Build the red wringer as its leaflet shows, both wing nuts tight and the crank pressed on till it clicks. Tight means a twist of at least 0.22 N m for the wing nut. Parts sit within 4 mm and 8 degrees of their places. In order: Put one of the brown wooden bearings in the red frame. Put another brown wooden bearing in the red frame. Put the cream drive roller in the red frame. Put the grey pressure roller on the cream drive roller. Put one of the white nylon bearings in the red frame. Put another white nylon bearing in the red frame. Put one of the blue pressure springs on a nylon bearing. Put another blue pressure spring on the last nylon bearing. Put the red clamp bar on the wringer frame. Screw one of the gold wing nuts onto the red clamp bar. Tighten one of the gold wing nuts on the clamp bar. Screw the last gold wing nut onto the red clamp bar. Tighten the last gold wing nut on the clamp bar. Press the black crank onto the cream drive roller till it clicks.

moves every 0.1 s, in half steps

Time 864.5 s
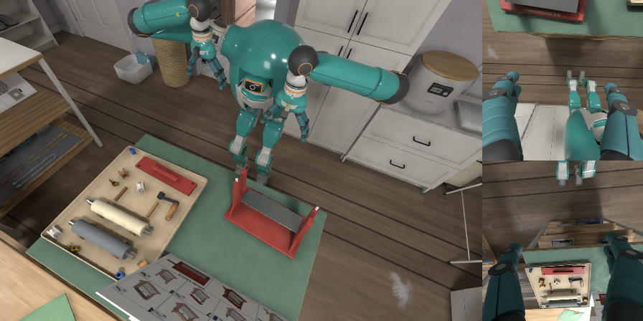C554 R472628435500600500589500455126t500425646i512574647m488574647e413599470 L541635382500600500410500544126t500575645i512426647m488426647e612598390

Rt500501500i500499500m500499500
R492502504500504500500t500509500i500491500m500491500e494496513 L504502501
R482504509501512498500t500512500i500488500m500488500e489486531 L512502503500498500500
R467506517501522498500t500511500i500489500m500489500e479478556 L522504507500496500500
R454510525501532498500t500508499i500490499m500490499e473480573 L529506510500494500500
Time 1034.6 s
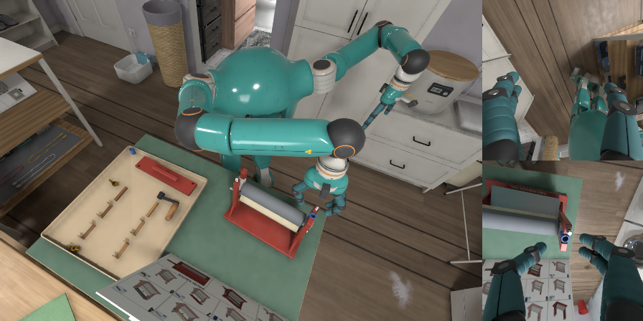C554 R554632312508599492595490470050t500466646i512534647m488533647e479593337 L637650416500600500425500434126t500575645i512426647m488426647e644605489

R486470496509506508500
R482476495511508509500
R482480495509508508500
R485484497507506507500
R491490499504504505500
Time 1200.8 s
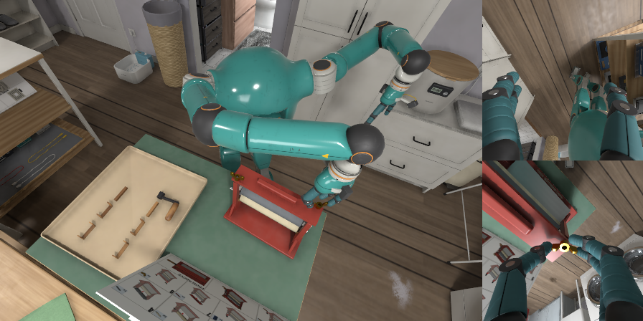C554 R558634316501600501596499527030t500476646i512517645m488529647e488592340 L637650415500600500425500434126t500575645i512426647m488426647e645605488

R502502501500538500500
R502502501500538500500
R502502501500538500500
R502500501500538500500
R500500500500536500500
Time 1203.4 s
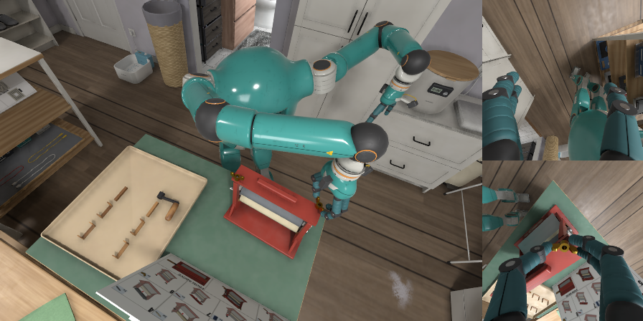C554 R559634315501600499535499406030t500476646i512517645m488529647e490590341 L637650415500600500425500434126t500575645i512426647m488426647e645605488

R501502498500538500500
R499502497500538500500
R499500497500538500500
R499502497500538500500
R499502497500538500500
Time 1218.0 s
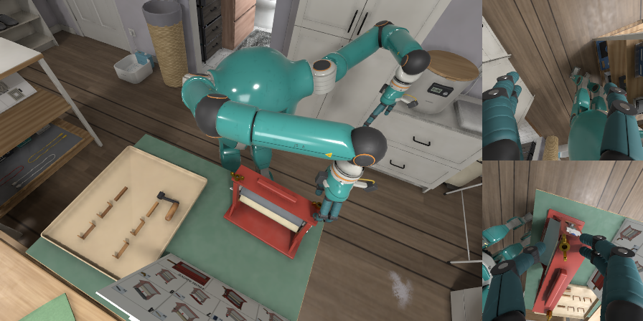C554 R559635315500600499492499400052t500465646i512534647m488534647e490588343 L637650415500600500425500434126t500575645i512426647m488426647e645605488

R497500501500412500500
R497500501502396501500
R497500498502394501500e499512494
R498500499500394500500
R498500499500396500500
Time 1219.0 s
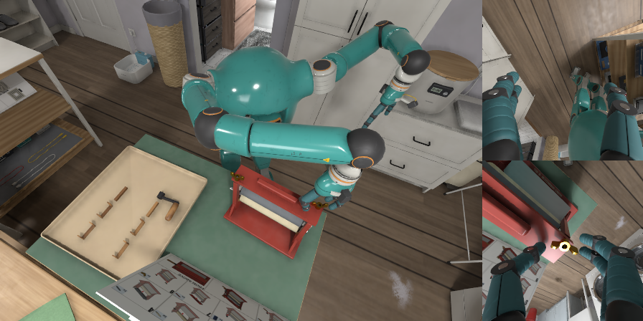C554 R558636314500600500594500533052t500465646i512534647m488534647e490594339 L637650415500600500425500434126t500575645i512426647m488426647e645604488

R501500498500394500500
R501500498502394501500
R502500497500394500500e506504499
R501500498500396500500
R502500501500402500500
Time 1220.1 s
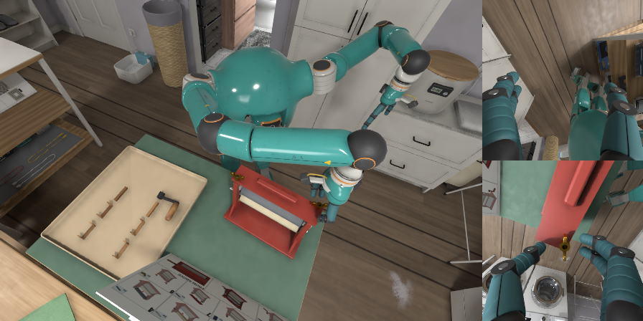C554 R558635314500600500506500600051t500466646i512533647m488534647e491598338 L637650415500600500425500434126t500575645i512426647m488426647e645605488

Rt500505500i500495500m500494500
Rt500506500i500495500m500494500
Rt500506500i500495500m500494500
Rt500506500i500495500m500494500
Rt500506500i500495500m500494500
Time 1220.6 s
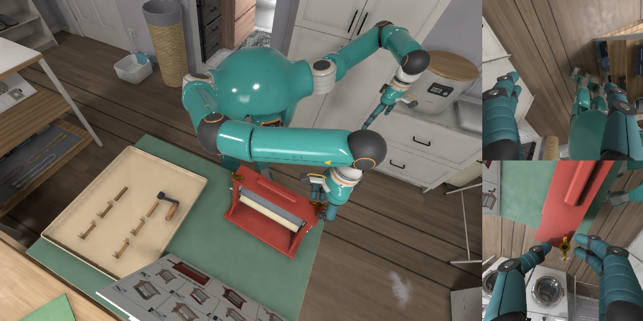C554 R558636314500600500506500600033t500475646i512526647m488525647e491598338 L637650415500600500425500434126t500575645i512426647m488426647e645605488

Rt500506500i500495500m500494500
Rt500506500i500495500m500494500
Rt500506500i500495500m500494500
Rt500506500i500495500m500494500
Rt500506500i500495500m500494500
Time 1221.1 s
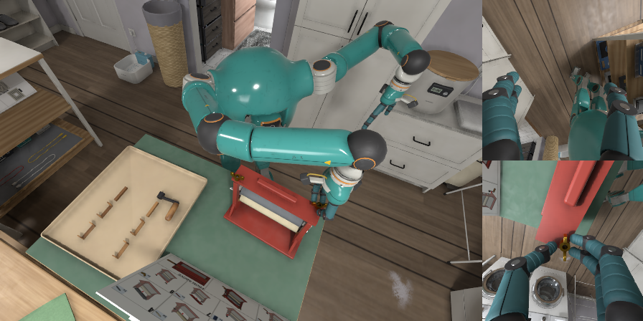C554 R558635314500600500506500600016t500484646i512518647m488516647e491598338 L637650415500600500425500434126t500575645i512426647m488426647e645605488

Rt500506500i500495500m500494500
Rt500506500i500495500m500499500
Rt500501500i500495500m500499499
Rt500500499i500497500
Rt500510495i500493497m500490496
Rt500519491i500487494m500484494
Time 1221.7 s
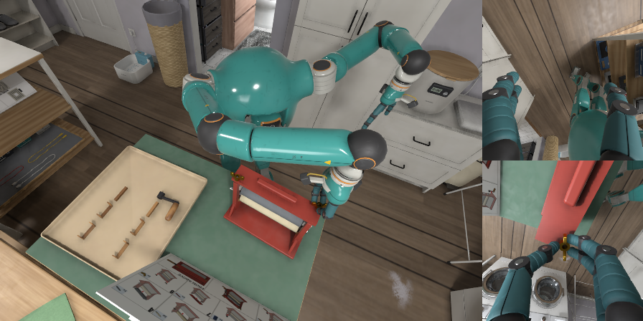C554 R558635314500600500506500600009t500487646i512513647m488513647e491598338 L637650415500600500425500434126t500575645i512426647m488426647e645605488

Rt500525487i500483492m500480492
Ri500483492
hold
hold
R497498501500544500500i500483492
R496498502500588500500e496488502
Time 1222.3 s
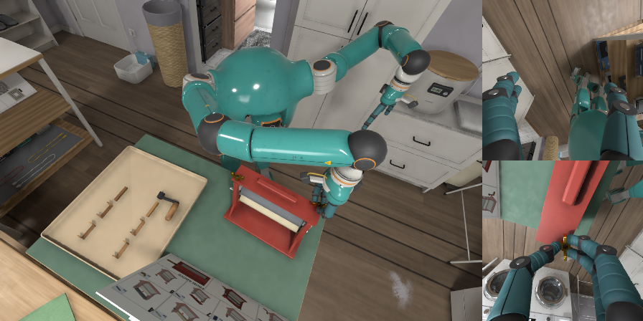C554 R558636314500600500519500598005t500489645i512512646m488512647e491598338 L637650415500600500425500434126t500575645i512426647m488426647e645605488

R496498502500604500500
R498500503500604500500t500521489i500485493m500484493
R498498503499606502500t500517492i500489495m500487495e497488505
R499498504500606500500
R501498503500606500500
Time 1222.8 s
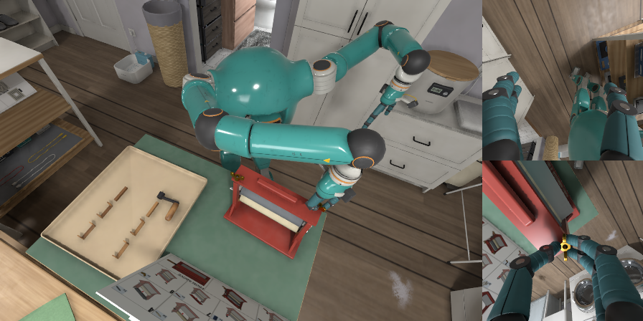C554 R558636314500600500593500538006t500489645i512512646m488512647e490595339 L637650415500600500425500434126t500575645i512426647m488426647e645604488

R501500503500606500500e499488504
R501500503500608500500
R503498502500606500500
R503498502500606500500e502488504
R503498502498606499500t500518491i500488495m500486494
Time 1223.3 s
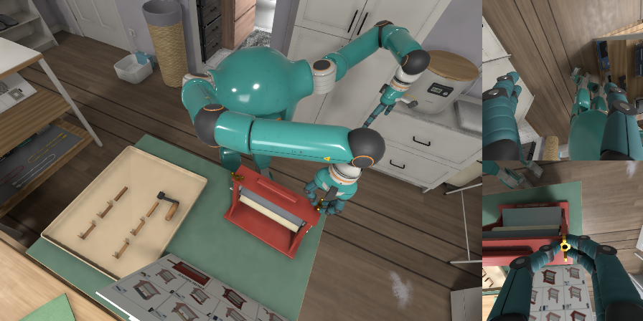C554 R558636315499600500581501442006t500489646i512512646m488512647e490592340 L637650415500600500425500434126t500575645i512426647m488426647e645604488

R504498501498606499500t500520490i500486494m500484493e500484507 Le498498499
R503498499500606500500t500517491i500489495m500486494
R503498499500606500500t500519491i500488495m500485494
R503498499500598500500t500518491i500489495m500486494e503484509
R501498498498560499500t500517492
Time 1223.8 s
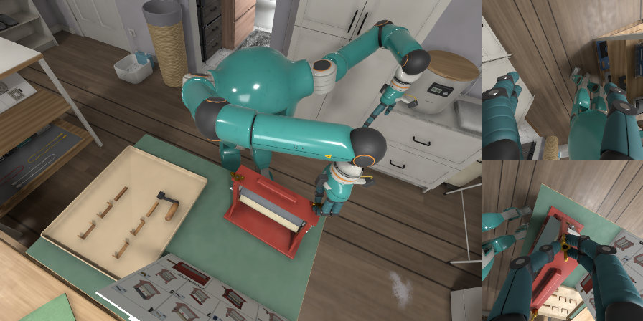C554 R558636315499600500497500400006t500489646i512511646m488512647e490589342 L637650415500600500425500434126t500575645i512426647m488426647e644604488

R501498498498522499500
hold
Ri500490496
Rt500514494i500492497m500489496
Rt500505498i500497499m500496499
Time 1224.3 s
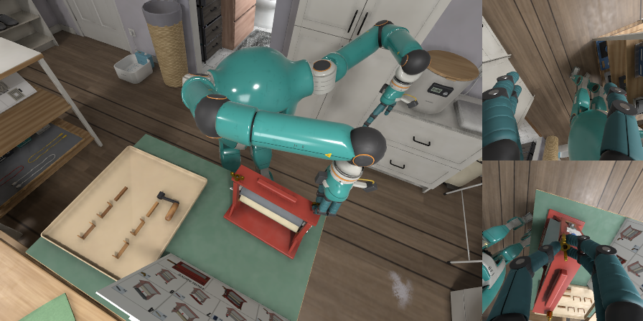C554 R558636315500600499487499401007t500488646i512512646m488513647e490588342 L637650415500600500425500434126t500575645i512426647m488426647e644604488

Rt500499500i500501500m500501500
Rt500498500i500502500m500502500
Rt500497500i500503500m500503500
Rt500497500i500504500m500504500
Rt500487499i500512500m500512499
Rt500481499i500520500m500518499
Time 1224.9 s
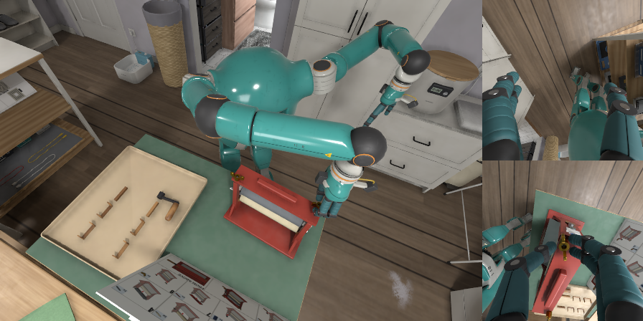C554 R559635315500600499488499401025t500479646i512520646m488521647e490588342 L637650415500600500425500434126t500575645i512426647m488426647e644604488

Rt500483499i500517500m500516499
Rm500510500
Rt500496500i500504500
hold
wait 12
R497502501500456500500
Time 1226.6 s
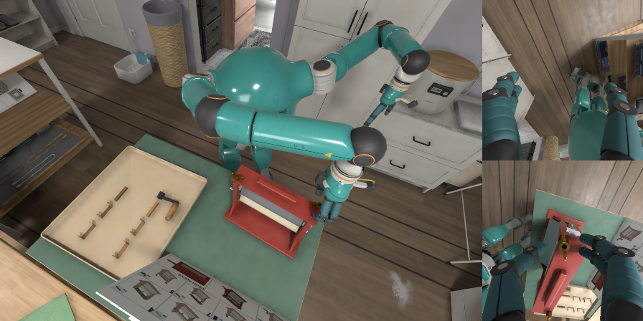C554 R559635315500600499488499401052t500465645i512534647m488533647e490588342 L637650415500600500425500434126t500575645i512426647m488426647e644604488

R497502501502412501500
R497500501502396501500
R498500499500394500500e497512493
R497500498500394500500
R498500499502394501500e497510498
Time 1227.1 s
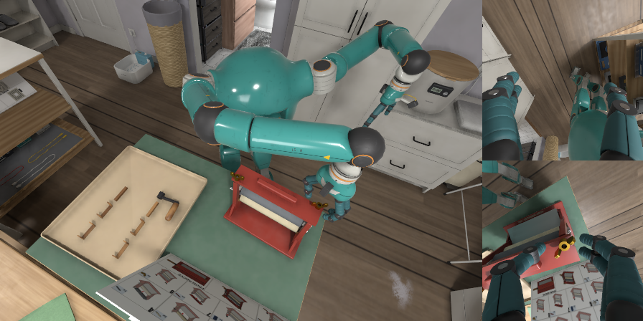C554 R558635315500600500572500431052t500465645i512534647m488533647e489592340 L637650415500600500425500434126t500575645i512426647m488426647e644604488

R498502499500396500500
R499500497500394500500
R498500496500394500500e503508495
R501500498500394500500
R501500498500394500500
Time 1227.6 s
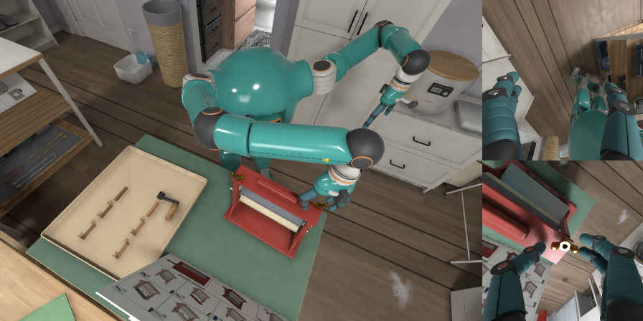C554 R558636314500600500597500523052t500465645i512534647m488533647e489595339 L637650415500600500425500434126t500575645i512426647m488426647e644604488

R501500498502394501500e506508499
R502500497499396502500
R502498497500394500500
R501500498500394500500e504506498
R501500498500402500500
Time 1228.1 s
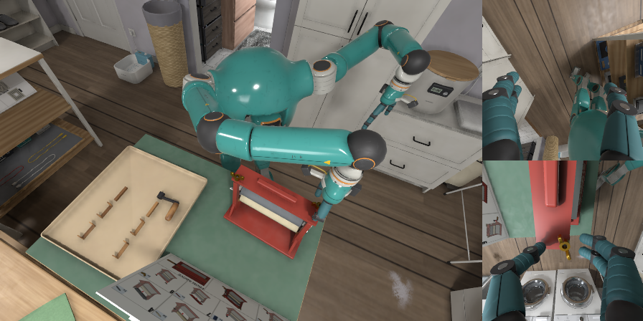C554 R558635314500600500533500594052t500465645i512534647m488533647e491597338 L637650415500600500425500434126t500575645i512426647m488426647e644604488

R501500498500438500500
R502502501500478500500
hold
hold
Rt500504500i500496500m500496500
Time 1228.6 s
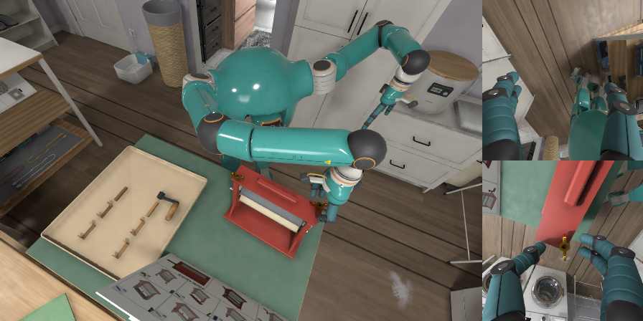C554 R558636314500600500505500600051t500465645i512534647m488533647e491598338 L637650415500600500425500434126t500575645i512426647m488426647e644604488

Rt500505500i500495500m500495500
Rt500505500i500495500m500495500
Rt500505500i500495500m500495500
Rt500505500i500495500m500495500
Rt500505500i500495500m500495500
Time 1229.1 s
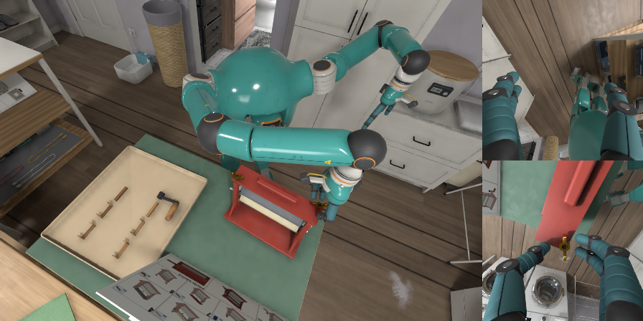C554 R558635314500600500506500600036t500473645i512526647m488526647e491598338 L637650415500600500425500434126t500575645i512426647m488426647e644604488

Rt500505500i500495500m500495500
Rt500505500i500495500m500495500
Rt500505500i500495500m500495500
Rt500505500i500495500m500495500
Rt500505500i500495500m500495500
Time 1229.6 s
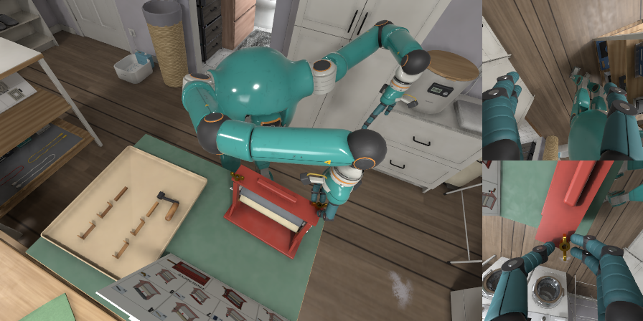C554 R558635314500600500506500600022t500480645i512519647m488519647e491598338 L637650415500600500425500434126t500575645i512426647m488426647e644604488

Rt500505500i500495500m500495500
Rt500505500i500495500m500495500
Rt500505500i500495500m500495500
Rt500505500i500495500m500495500
Rt500505500i500495500m500499500
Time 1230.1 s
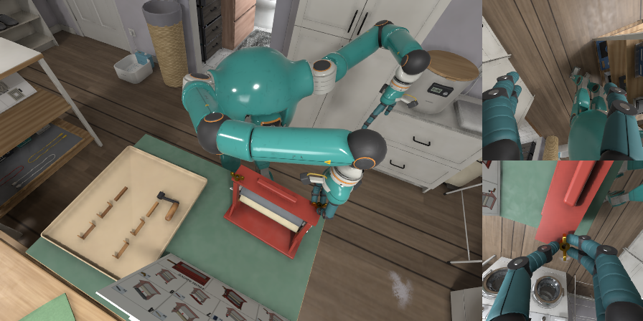C554 R558635314500600500506500600009t500487646i512513647m488513647e491598338 L637650415500600500425500434126t500575645i512426647m488426647e644604488

Rt500504499i500497499m500496499
Rt500512494i500491496m500490496
Rt500519489i500485492m500483492
Rt500515492i500487494m500487494
Rt500516492i500486494m500486494
hold
Rt500517492
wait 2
R498498499500544500500
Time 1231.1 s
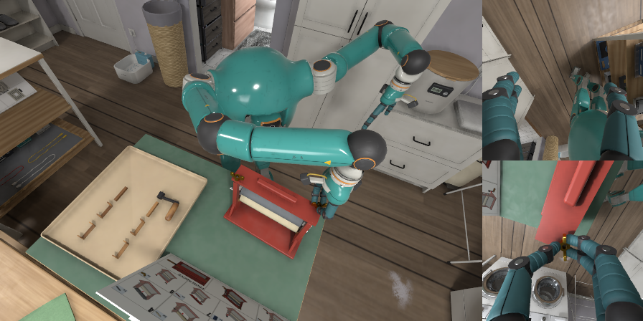C554 R558636314500600500506500600006t500489645i512512646m488512646e491598338 L637650415500600500425500434126t500575645i512426647m488426647e644604488

R497500501500588500500e499490502
R497500501500604500500t500515493i500488495m500487495
R499500502500606500500
R499500502500606500500e495488504
R499500502500606500500 Le503504499
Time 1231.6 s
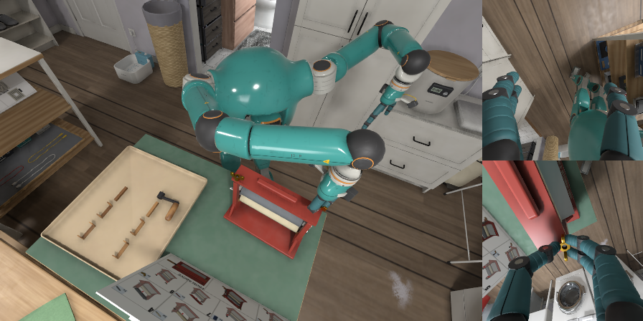C554 R558636314500600500583500555006t500489645i512511646m488512646e490595339 L637650415500600500425500434126t500575645i512426647m488426647e644604488

R499500502499606502500
R501500503500606500500t500516492i500488495m500485494
R502500501500606500500t500515493i500489496m500486495
R502500501500608500500e499486504
R502500501500606500500t500517492i500489495m500485494
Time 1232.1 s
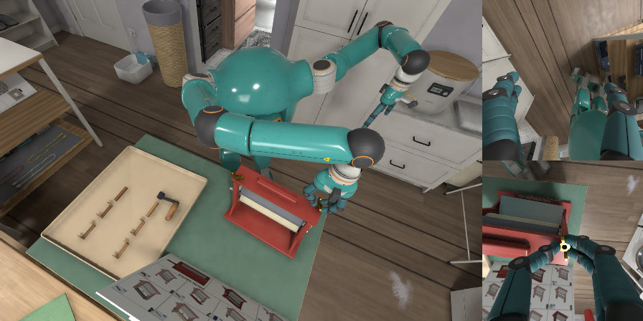C554 R558636315500600500591500459006t500489645i512510646m488512647e489593340 L637650415500600500425500434126t500575645i512426647m488426647e645605488

R502500501500606500500t500519491i500487494m500483493
R502500501500606500500t500516492i500490495m500486494e502488508
R503498499500606500500t500515493
R503498499498606499500i500490496
R501498498498600499500e502484508
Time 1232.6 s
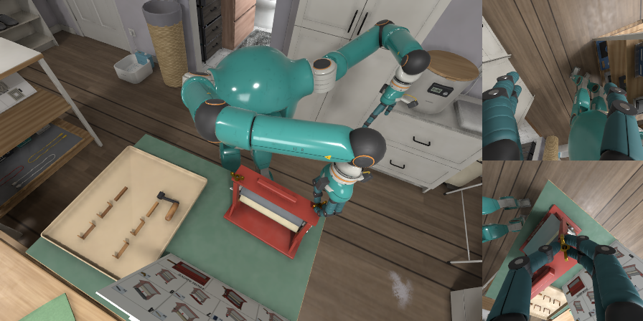C554 R558636315500600500515500401005t500488645i512510646m488512647e490590341 L637650415500600500425500434126t500575645i512426647m488426647e645604488

R500498500500562500500
Rt500517492m500485494
Rt500516492m500486494
R500498500500500500500
hold
Rt500513494i500492496m500489495
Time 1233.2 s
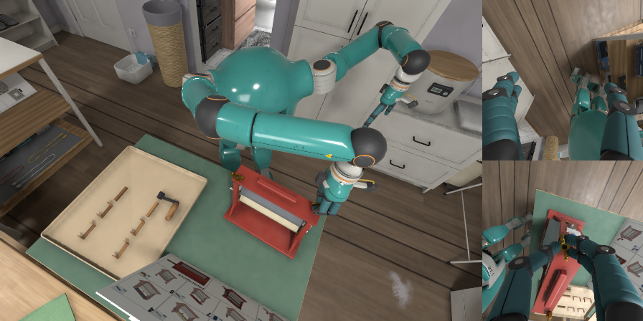C554 R559636315500600500488500401007t500488645i512511646m488513647e490588342 L637650415500600500425500434126t500575645i512426647m488426647e645605488

Rt500504498i500497499m500496499
Rt500499500i500501500m500501500
Rt500498500i500502500m500502500
Rt500497500i500503500m500503500
Rt500496500i500504500m500504500
Rt500488500i500514500m500512500
Rt500481500i500521500m500518500
hold
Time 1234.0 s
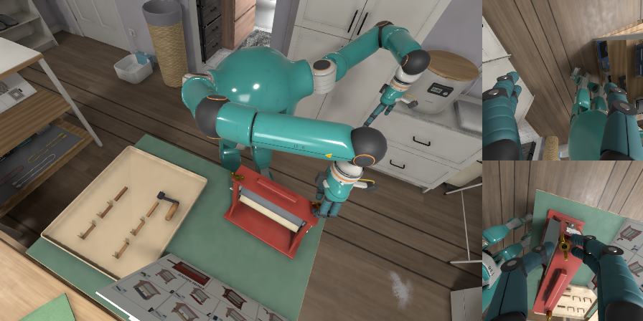C554 R559635315500600500488500401032t500475646i512524647m488524647e490588342 L637650415500600500425500434126t500575645i512426647m488426647e645605488

Rt500490500
Ri500504500
hold
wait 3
R500502500
hold
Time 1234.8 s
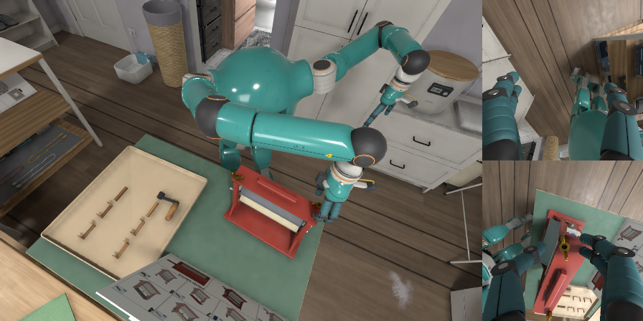C554 R559636315500600500488500401051t500465646i512534647m488534647e490588342 L637650415500600500425500434126t500575645i512426647m488426647e645605488

hold
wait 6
R498500499500456500500
R497500501500412500500
R496502499500396500500e497508493
R498500499500394500500
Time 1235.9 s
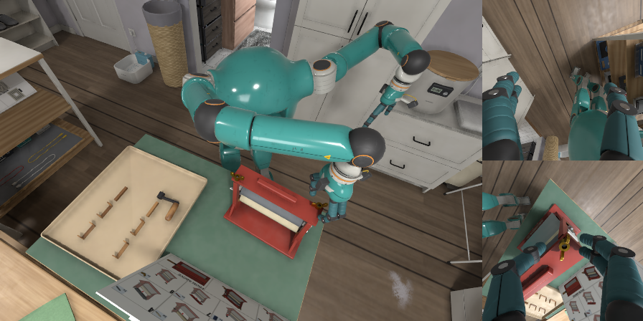C554 R558636315500600500539500408051t500465646i512534647m488534647e489590341 L637650415500600500425500434126t500575645i512426647m488426647e645605488

R498498499500394500500
R498502499502394501500
R498500499502394501500e501510496
R498500499500394500500
R499500497500394500500
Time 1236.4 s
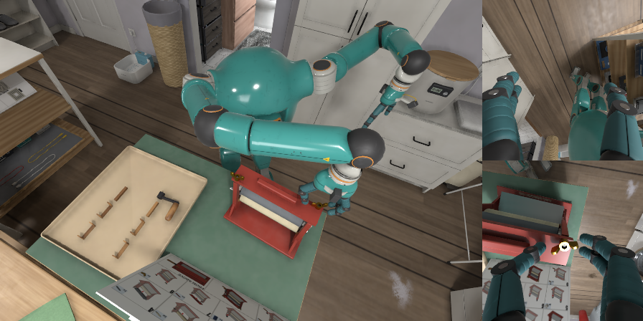C554 R558636315500600500599500484051t500465646i512534647m488534647e489594339 L637650415500600500425500434126t500575645i512426647m488426647e645605488

R499500497500394500500e505508496
R501500496500396500500
R501500496500394500500
R501502498500394500500e504506498
R503500499500396500500
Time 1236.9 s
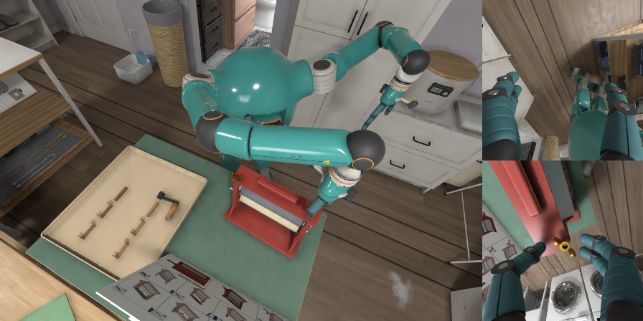C554 R558636314500600500567500575051t500465646i512534647m488534647e490596339 L637650415500600500425500434126t500575645i512426647m488426647e645605488

R503500499500394500500
R503502499499400502500
R503500499500440500500
R500500500500480500500
hold
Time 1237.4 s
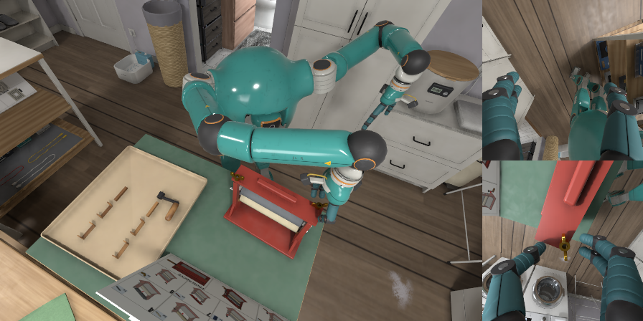C554 R559636314500600500506500600051t500465646i512534647m488534647e491598338 L637650415500600500425500434126t500575645i512426647m488426647e645604488

hold
R500500500500500500500t500504500i500496500m500495500
Rt500505500i500495500m500494500
Rt500505500i500495500
Rt500505500i500495500m500494500
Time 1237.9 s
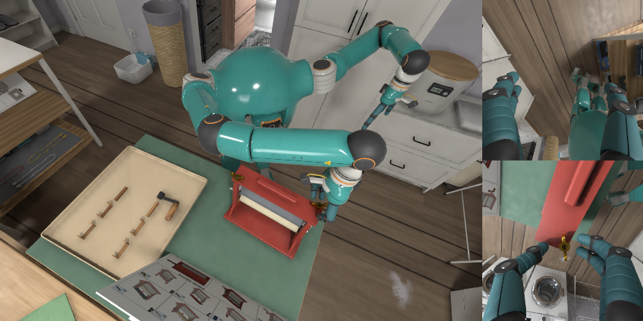C554 R558636314500600500506500600042t500470646i512529647m488528647e491598338 L637650415500600500425500434126t500575645i512426647m488426647e645604488

Rt500505500i500495500m500494500
Rt500505500i500495500m500494500
Rt500505500i500495500m500494500
Rt500505500i500495500m500494500
Rt500505500i500495500m500494500
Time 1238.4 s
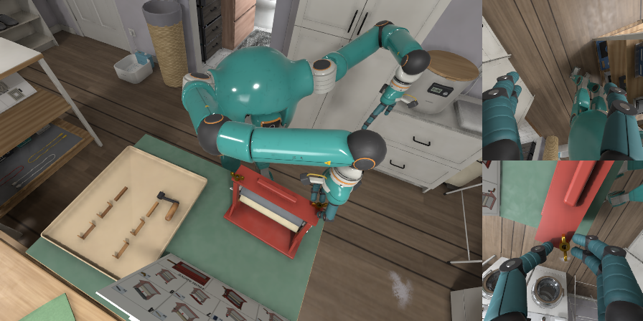C554 R558636314500600500506500600026t500478646i512522647m488520647e491598338 L637650415500600500425500434126t500575645i512426647m488426647e645604488

Rt500505500i500495500m500494500
Rt500505500i500495500m500494499
Rt500505500i500495500m500494499
Rt500505500i500495500m500494500
Rt500505500i500495500m500499500
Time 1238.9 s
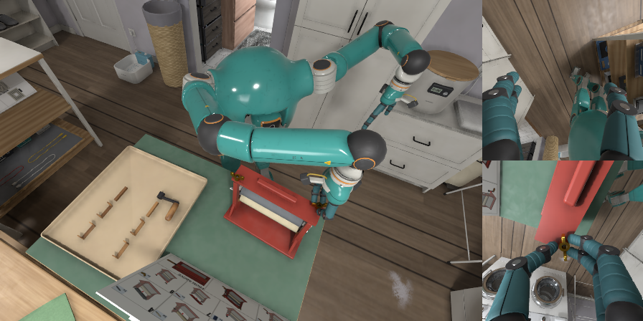C554 R558636314500600500506500600012t500485646i512515647m488513647e491598338 L637650415500600500425500434126t500575645i512426647m488426647e645604488

Rt500505500i500495500
Rt500501500i500495500
Rt500501499i500499499m500498499
Rt500509496i500493497m500491497
Rt500518492i500488494m500485494
Rt500517492i500488495
Rm500486494
Rt500516492i500488495
Rm500485494
Rt500517492i500487495
hold
R500498500500506500500t500518491i500487494m500484493
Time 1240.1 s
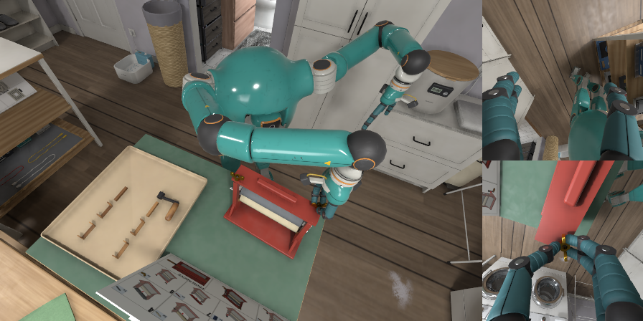C554 R558636314500600500506500600006t500489645i512511646m488512647e491598338 L637650415500600500425500434126t500575645i512426647m488426647e645604488

R500498500500544500500e498490503
R497498501500584500500i500486494m500483493
R497498501500602500500t500520490m500482492
R499498502500606500500t500518491i500488495m500483493e495488504
R499498502499608502500t500515493i500491496m500485494
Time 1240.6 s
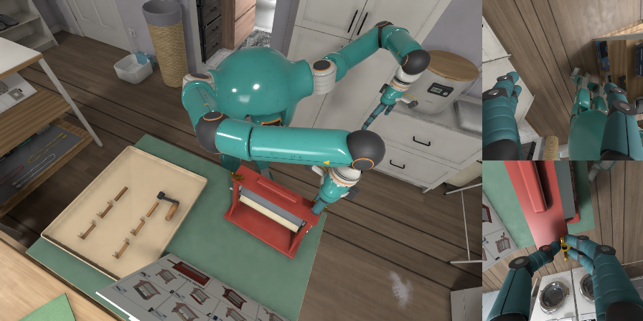C554 R558636314500600500571500571005t500489645i512510646m488512647e490596339 L637650415500600500425500434126t500575645i512426647m488426647e645605488

R499498502499606502500t500517491i500489495m500484493
R499498502498606499500t500515493i500491496m500485494
R499498502498606499500e495486504
R502498501500606500500t500516492i500490495m500484493
R502498501500606500500t500518491i500488495m500482492
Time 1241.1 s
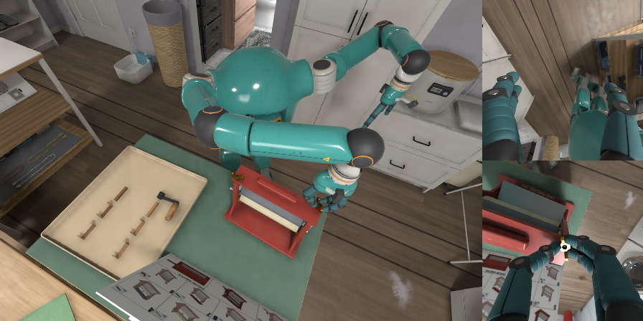C554 R558636315499600500598501479005t500489645i512510646m488513647e489594340 L637650415500600500425500434126t500575645i512426647m488426647e645604488

R502498501500606500500t500520489i500486494m500481491e499486504
R502498501500606500500t500521489m500480491
R502498501498606499500t500519490i500488495m500482492
R503498499498606499500t500520489i500487494m500481491e502486508
R503498499500606500500t500515493i500491497m500485494 Le500504500
